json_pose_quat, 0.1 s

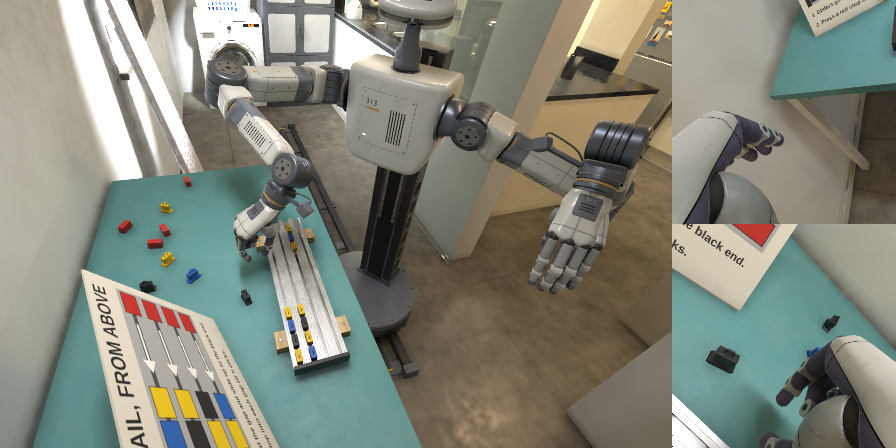R 591 -77 74, 0 0 -100, 89 -45 0, 14, tips 15 26 124, 15 67 126, 6 44 74, -10 40 66, -22 39 60. L 406 463 240, 0 0 -100, -100 0 0, 96, tips 15 12 123, 21 -106 124, 4 -106 125, -13 -107 122, -28 -104 102. Base. Camera 973 347 663, -66 -37 -66, -54 84 7
{"right": {"position": [0.591, -0.077, 0.074], "rotation": [0.001, -0.853, -0.522, 0.002], "gripper": 0.014, "thumb": [0.015, 0.026, 0.124], "index": [0.015, 0.067, 0.126], "middle": [0.006, 0.044, 0.074], "ring": [-0.010, 0.040, 0.066], "little": [-0.022, 0.039, 0.060]}, "left": {"position": [0.406, 0.463, 0.240], "rotation": [0.001, -0.707, 0.707, 0.001], "gripper": 0.096, "thumb": [0.015, 0.012, 0.123], "index": [0.021, -0.106, 0.124], "middle": [0.004, -0.106, 0.125], "ring": [-0.013, -0.107, 0.122], "little": [-0.028, -0.104, 0.102]}, "base": [0.000, 0.000, 0.000]}

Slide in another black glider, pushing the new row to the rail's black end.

{"right": {"position": [0.643, -0.068, 0.073], "rotation": [-0.003, -0.827, -0.563, 0.000], "thumb": [0.015, 0.027, 0.124], "index": [0.015, 0.068, 0.125], "little": [-0.021, 0.039, 0.059]}}
